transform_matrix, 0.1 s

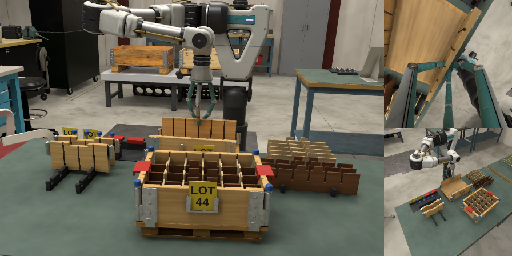R 274 -127 126, 0 -1 -100, -100 5 0, 8, tips 0 -15 199, 6 5 197, -5 6 197. Base. Camera 1520 -5 507, -94 -11 -31, -13 99 2
matrix: -0.045 -0.999 0.002 0.274 -0.999 0.045 -0.014 -0.127 0.014 -0.003 -1.000 0.126; gripper: 0.008; thumb: 0.000 -0.015 0.199; index: 0.006 0.005 0.197; middle: -0.005 0.006 0.197
base: 0.000 0.000 0.000

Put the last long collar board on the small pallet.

matrix: -0.044 -0.999 0.004 0.274 -0.999 0.044 -0.014 -0.128 0.013 -0.005 -1.000 0.127; gripper: 0.004; thumb: 0.000 0.006 0.191; index: 0.004 -0.008 0.194; middle: -0.003 -0.009 0.193
